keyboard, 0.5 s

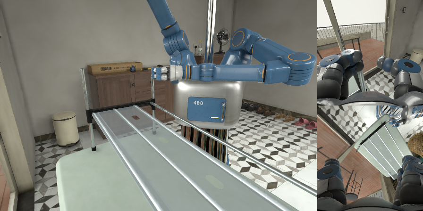R -159 -182 693, 0 100 0, 97 0 -23, 115, tips 0 -72 116, 15 70 117, -15 70 117. L -19 117 792, -100 -1 5, 5 1 100, 24, tips 0 24 108, 15 -23 110, -7 -23 109. Camera 1141, -1 32 95, 100 2 0

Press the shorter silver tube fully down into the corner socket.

L> f12 middle -5 0 0
